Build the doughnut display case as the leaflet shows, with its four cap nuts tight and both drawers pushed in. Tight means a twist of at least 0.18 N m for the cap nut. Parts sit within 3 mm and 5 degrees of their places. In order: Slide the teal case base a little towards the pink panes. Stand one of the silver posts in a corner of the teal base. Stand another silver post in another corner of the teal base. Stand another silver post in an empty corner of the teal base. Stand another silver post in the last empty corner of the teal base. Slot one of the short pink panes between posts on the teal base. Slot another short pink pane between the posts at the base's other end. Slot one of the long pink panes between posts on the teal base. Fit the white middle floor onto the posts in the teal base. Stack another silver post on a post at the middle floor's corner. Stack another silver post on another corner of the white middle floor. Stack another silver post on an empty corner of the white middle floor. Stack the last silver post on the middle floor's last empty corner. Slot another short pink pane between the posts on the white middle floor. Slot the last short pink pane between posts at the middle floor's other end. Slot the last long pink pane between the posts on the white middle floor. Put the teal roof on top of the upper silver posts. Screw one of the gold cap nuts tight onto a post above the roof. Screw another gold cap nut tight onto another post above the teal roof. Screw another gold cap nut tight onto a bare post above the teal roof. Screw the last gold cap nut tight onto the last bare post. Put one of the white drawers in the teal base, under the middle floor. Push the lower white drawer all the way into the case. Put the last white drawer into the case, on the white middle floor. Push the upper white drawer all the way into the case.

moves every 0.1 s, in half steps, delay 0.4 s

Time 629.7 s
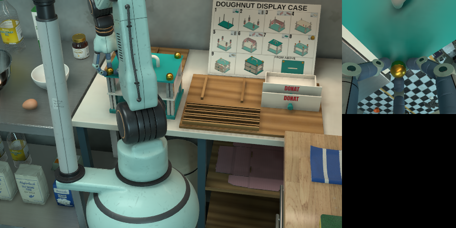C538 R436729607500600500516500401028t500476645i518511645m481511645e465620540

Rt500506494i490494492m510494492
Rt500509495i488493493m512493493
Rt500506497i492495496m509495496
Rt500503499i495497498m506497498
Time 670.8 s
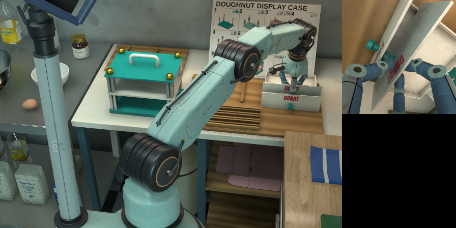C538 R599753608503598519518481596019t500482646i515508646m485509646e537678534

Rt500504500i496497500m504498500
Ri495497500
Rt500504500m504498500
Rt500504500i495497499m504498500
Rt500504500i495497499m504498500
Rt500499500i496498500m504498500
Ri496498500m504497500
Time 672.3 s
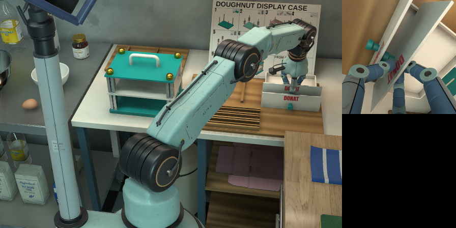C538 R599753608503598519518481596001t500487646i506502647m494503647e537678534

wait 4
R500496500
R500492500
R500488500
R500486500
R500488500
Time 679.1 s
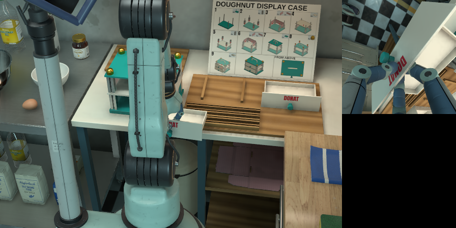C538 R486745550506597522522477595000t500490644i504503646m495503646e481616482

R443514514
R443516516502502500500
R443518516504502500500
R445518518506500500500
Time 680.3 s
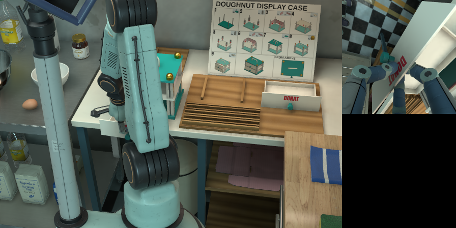C538 R453755560507596527524472593000t500490644i504503646m495503646e471622502

hold
R500498500
hold
hold
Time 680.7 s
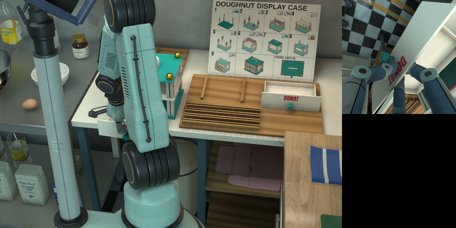C538 R452756560507596527524472593000t500490644i504503646m495503646e470622503

R500498502
R503500508
R503500512
R503500512
R503498510502500500500
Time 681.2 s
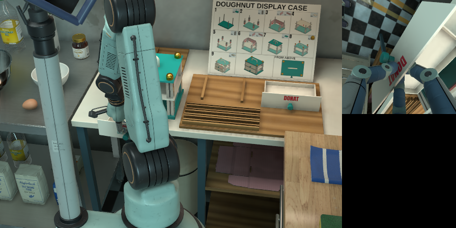C538 R452756560507596527524472593000t500490644i504503646m495503646e470622503

R503498510
R501498510
R501500512
R501500512
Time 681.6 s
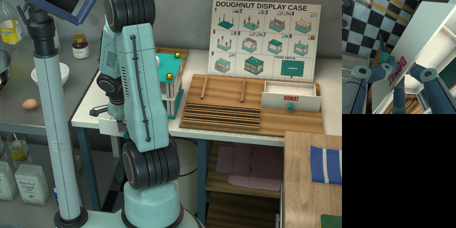C538 R453756563507596527524472593000t500490644i504503646m495503646e470622504

R501498510
R501498510
R501498510502498500500
R503498510
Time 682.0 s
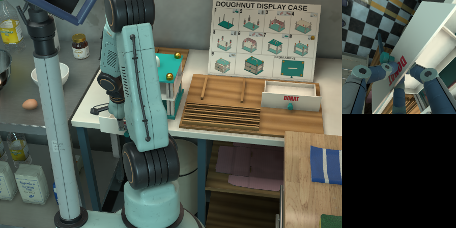C538 R453756565507596528524471593000t500490644i504503646m495503646e470623506

R505496512t500525482i466481464
R505498512500498500500m534481464
R505498510
R505498510502498500500
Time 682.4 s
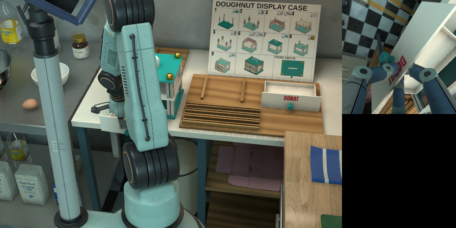C538 R453756567507596528523471593000t500492643i503502645m496502645e470623507

R505498510
R505500510
R505500512500498500500
R505498512
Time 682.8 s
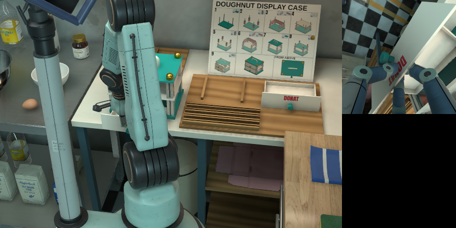C538 R454756570506596528522471593000t500492643i503502645m496502645e470624508

R505498510502498500500
R505500510
R503500510
R503498512
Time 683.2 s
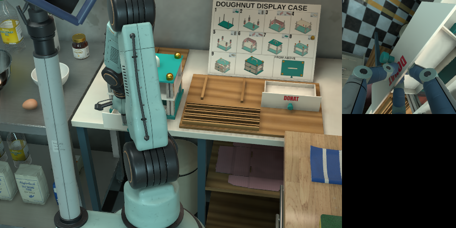C538 R455756572506596528521471594000t500492643i503502645m496502645e471625509

R503498512
R505498510500498500500
R505498510
R505498512
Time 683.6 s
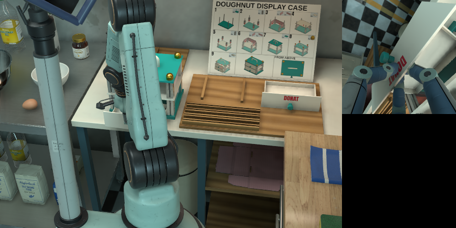C538 R456757574506596529520471593000t500492643i503502645m496502645e471625510

R503500512
R503500510
R503498510
R503498512502498500500
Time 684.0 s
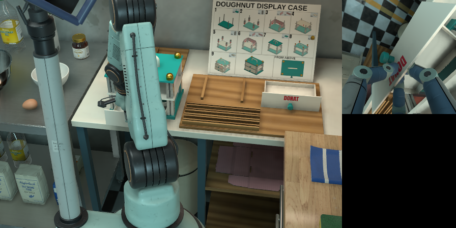C538 R457757577505596528519471594000t500492643i503502645m496502645e471626511

R503498512
R503498512
R503500512m533481465
R503500510
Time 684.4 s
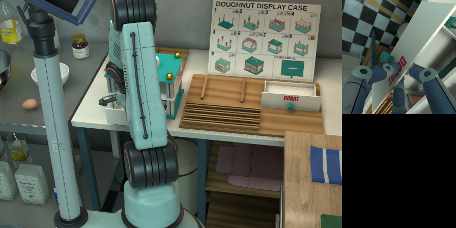C538 R458757579505596529519471594000t500492643i503502645m496502645e471626513

R503498510
R503498510
R503500512
R503500512
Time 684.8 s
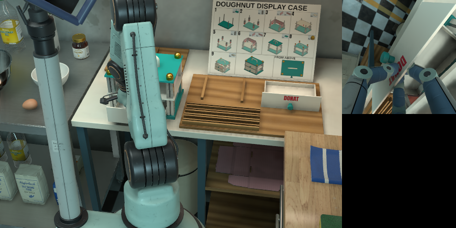C538 R458757581505596529519471594000t500493643i503502645m497501645e471627514

R503498510
R503498510
R501498512
R501498512
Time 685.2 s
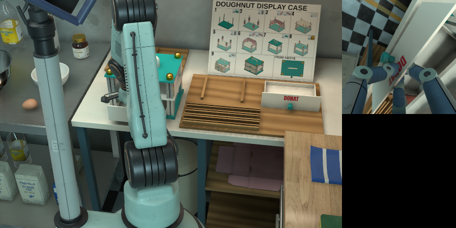C538 R459757584505596529519471594000t500493643i503502645m497502645e471628516

R503500510
R503500510
R503500512
R503498512
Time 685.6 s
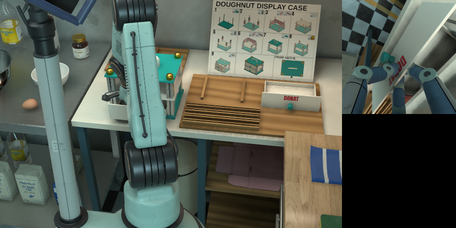C538 R459757586505596529519471594000t500493643i503502645m497501645e471629517

R503500510
R503500510502500498500
R503500512
R503498510502500500500
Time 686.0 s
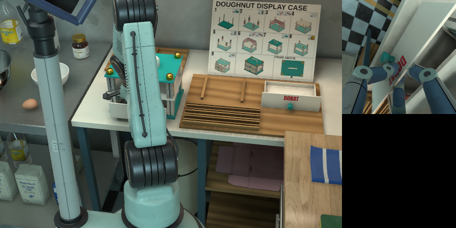C538 R460758588505596529519471594000t500493643i503502645m497502645e471630518

hold
R500498500
hold
hold
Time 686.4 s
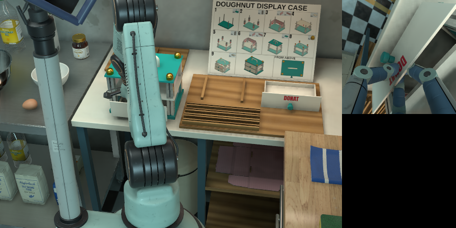C538 R460758591506595529518470594000t500493643i503502645m497502645e471630519

hold
R500500500
hold
R500500500
R500500500
R500502500
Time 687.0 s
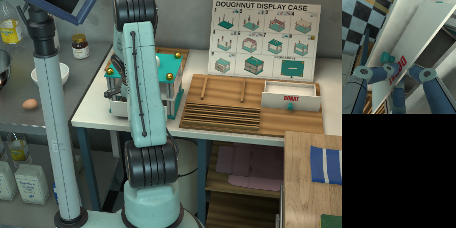C538 R460758591506595530518470594000t500493643i503502645m497502645e471631519

hold
hold
R500498500
hold
hold
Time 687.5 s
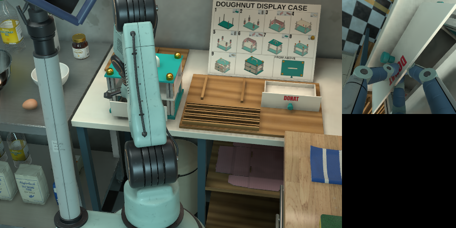C538 R460758591506595530518470594000t500493643i503502645m497502645e471631520

hold
hold
hold
R500500500t500521485i469482468m530483469
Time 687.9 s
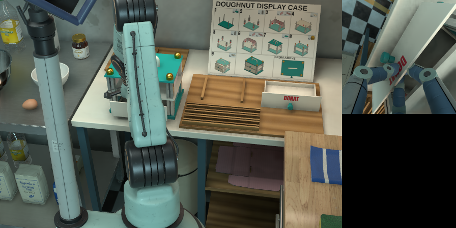C538 R460758591506595530518470594000t500493643i503502645m497502645e471631520

Rt500512493i482490484m517490485
Rt500496502i503502499m497502499
Rt500491504i510506502m489506502
Rt500489504i511507502m489506502
Rt500491503
Rt500498501i504502501
Rt500501500i501500500m499500501
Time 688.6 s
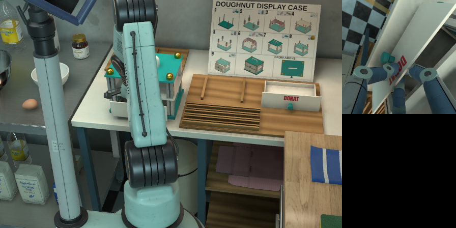C538 R460758591506595530518470593000t500492644i505503645m495503644e471631520

Rt500497499i504502499m496502500
Ri504502499
Ri503502500m497502500
R500500498
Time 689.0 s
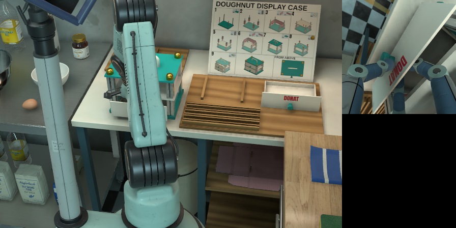C538 R460758591506595530518470593017t500483647i514509647m485508646e471631520

Rt500498501
hold
Rt500497501
hold
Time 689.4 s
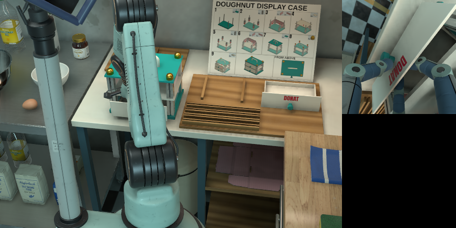C538 R460758591506595530518469593024t500481646i518511646m482510646e471630519

R500498502
R500490502
R500480502
R500472502t500501500
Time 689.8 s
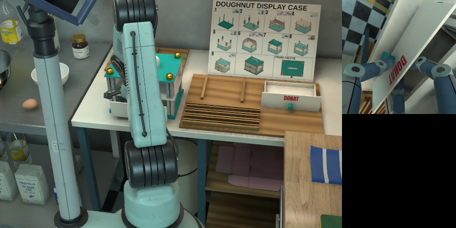C538 R460758590506595530518470593025t500479647i518511646m482510647e471630519

R500468498500502500500t500503499i497498499m503498499
R500472494t500506498i493496497m507496497
R497480486t500501500i499499500m502499500
R494490476t500503499i497498499m504498499
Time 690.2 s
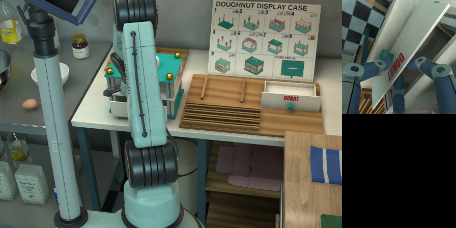C538 R460754591506595530518469593026t500478647i518511646m482510647e472629517

R494498468t500503501i499499502m501500502
R494500466
R494502466t500503501i498499501m502499501
R494506470t500501500i499500500m501499500
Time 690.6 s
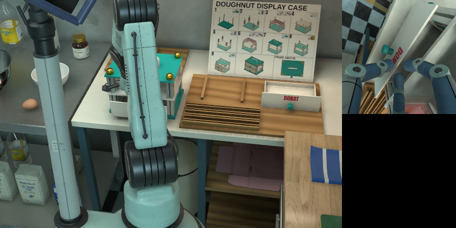C538 R459750588506595530519469593018t500482646i514508645m486508646e472626512

R494514476t500504498i495497497m506497497
R495524484t500504500i497498500m503498500
R497532490i497498501m503498501
R497536492t500503501i498499501m502499501
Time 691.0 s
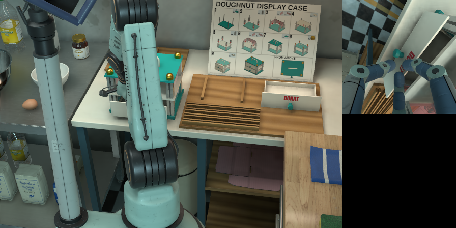C538 R458750581506595530519469593012t500486647i512507647m488507647e472624509

R497534492t500504500i496498500m504497500
R500534494t500505500i495497500m505497500
R500530500t500505500
R502526506t500504498i495497497m505497497
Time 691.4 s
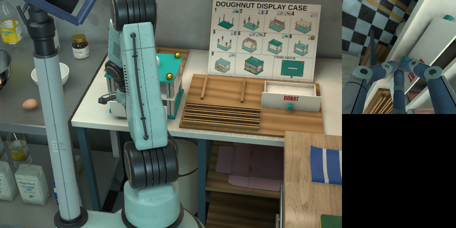C538 R457756578506595530519469593004t500490647i509505647m492505647e471626512

R503520510t500508496i490494494m511494494
R503514510t500511494i486492491m515492491
R502508506m514492491
R500502502
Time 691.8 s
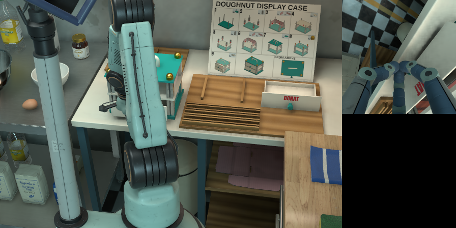C538 R457763578506595530519470593000t500492648i507504648m494504648e470629517

hold
hold
hold
R500500502
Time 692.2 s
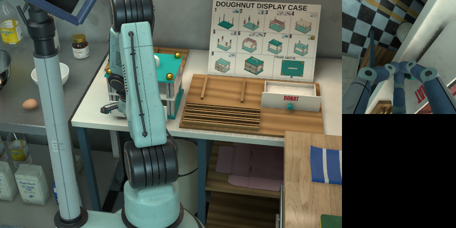C538 R458765579506595530519470593000t500493647i506503647m495503647e469630519

R502500506
R503500510
R503500512
R503500512
R501500510
R501500510
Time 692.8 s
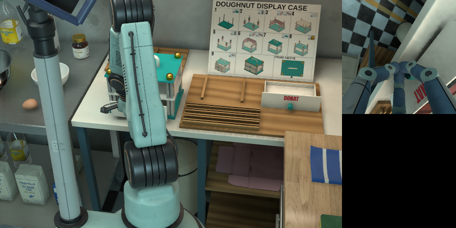C538 R458765580506595530519470593000t500493647i506503647m495503647e469631520

R503500512
R503500512
R503500510
R503500510
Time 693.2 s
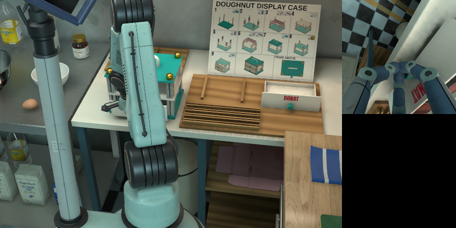C538 R458765582506595530519470593000t500493647i506503647m494503647e469631521

R503500512
R503500512
R503500512
R501500510
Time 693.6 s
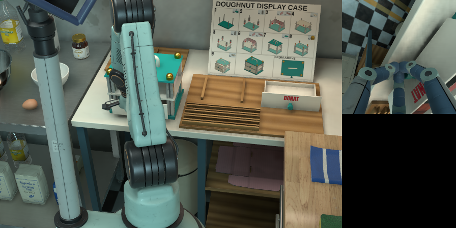C538 R459765585506595530519469593000t500493647i506503647m494503647e470632522

R501500510
R501500510
hold
R500500504
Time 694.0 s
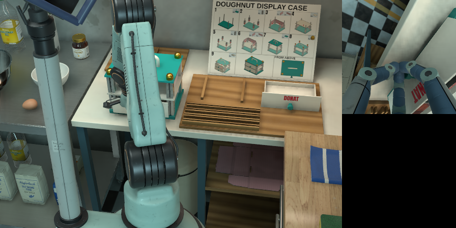C538 R459765587506595530519470593000t500493647i506503647m494503647e470633523

R500500504
R502500504
hold
R500500502
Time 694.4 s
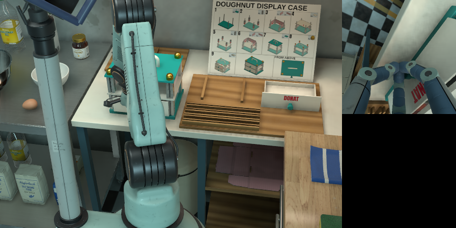C538 R459765588506595530519470593000t500493647i506503647m494503647e470633523

R500500504
hold
R502500504
hold
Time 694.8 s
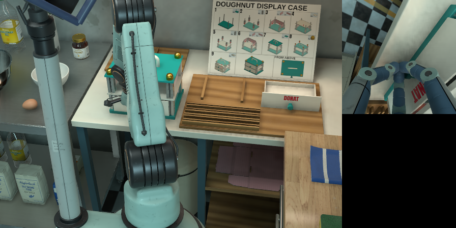C538 R460765589506595530519469593000t500493647i506503647m494503647e470633523

hold
R500500504i487493492
hold
R500500500
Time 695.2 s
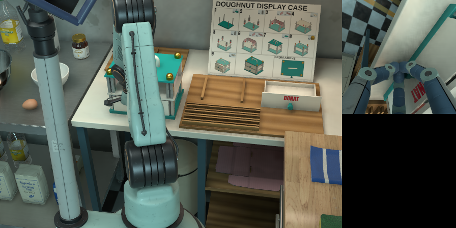C538 R460765590506595530519469593000t500493647i506503647m494503647e470634524

hold
hold
hold
hold
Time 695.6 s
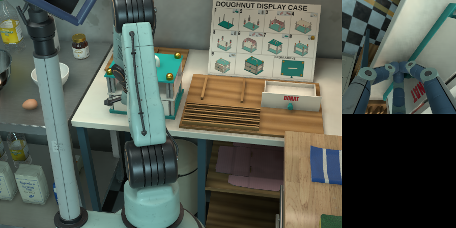C538 R460765590506595530519469593000t500493647i506503647m494503647e470634524

hold
R497498482
R498494464t500508496i491495495m510495494
R513480453498500500500t500505497i494497496m507496496
R533466454494500500500t500499499i499500498m500500498
R551458459492500501500t500493499i505503499m494503499
R562454464492500501500t500496500i504502500m496502499
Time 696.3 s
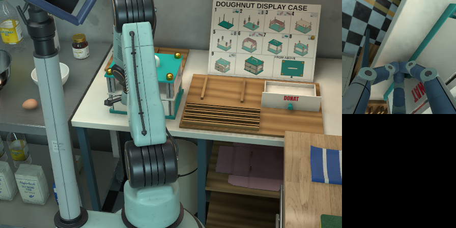C538 R460765587506595530519470593000t500493647i506503647m494503647e470632521

R568452467492500501500t500493500i507504500m493504500
R568454469492498501500t500494500
R571460475492498501500i505503500m495503500
R573464483492500501500t500497500m496502500
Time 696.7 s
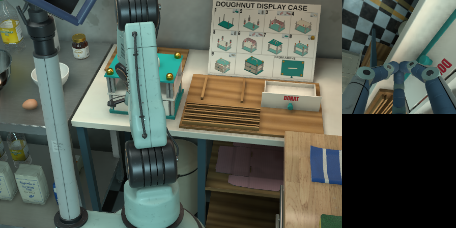C538 R468757578506596527519473594004t500489646i508505646m492505646e476625510

R580470493494500500500
R584476500t500498500i502501500m498501500
R588480502498500498500
R586482504498500498500i502501500m499501500
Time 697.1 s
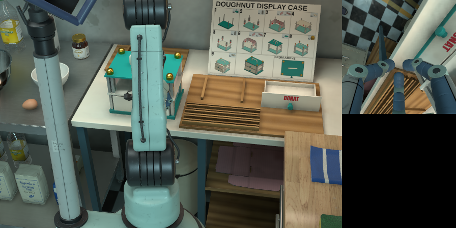C538 R483748572504598522519478596018t500483646i515508646m486508646e481620500

R584482504t500499500
R586482504498500498500t500499500m499501500
R588482504498500498500
R586484504t500499500i501501500m499501500
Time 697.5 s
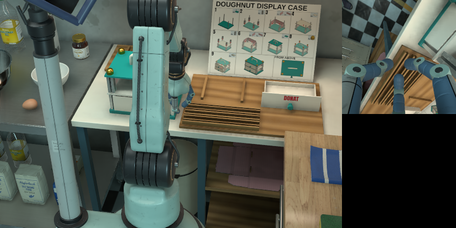C538 R501742571504598520519480596022t500481646i517509646m483509646e485620499

R587484506498500500500
R585486510
R583492517
R584500523
